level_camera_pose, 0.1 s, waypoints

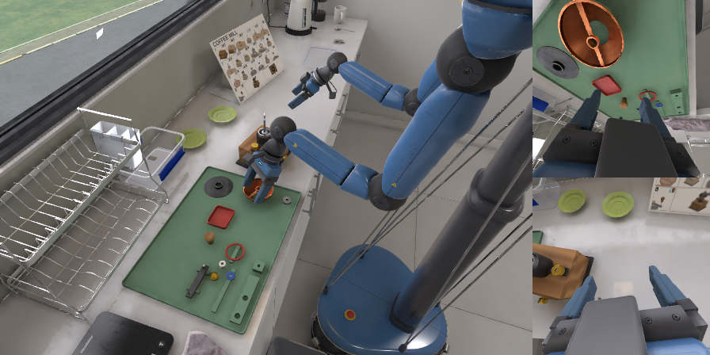R 120 735 1171, -64 75 13, 20 0 98, 94. L -34 763 688, -38 90 -21, 49 0 -87, 69. Base. Camera 1737, 1 71 70, 100 -1 0
R530684543436575513520500598094 L491691422462590479549500413069 B500500500

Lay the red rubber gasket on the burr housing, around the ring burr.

R530684543436575514521500598094 L489693416462590478550500414069
